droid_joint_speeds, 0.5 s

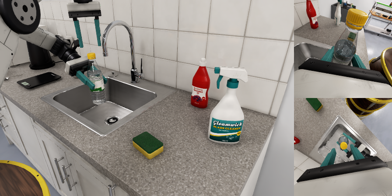R joints -34 45 -9 37 -2 103 153, 633 122 1221, 0 0 -100, -81 59 0, 56. L joints 33 36 22 93 41 68 -120, 632 110 1058, 7 -86 -50, -100 -9 0, 58. Camera 182 -557 1384, 66 59 -46, 65 -76 -4

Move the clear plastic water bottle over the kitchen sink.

[0.00, -0.02, 0.00, 0.03, 0.00, -0.01, 0.00, 0.49, -0.01, 0.00, 0.00, 0.00, 0.00, -0.01, 0.00, 0.57]
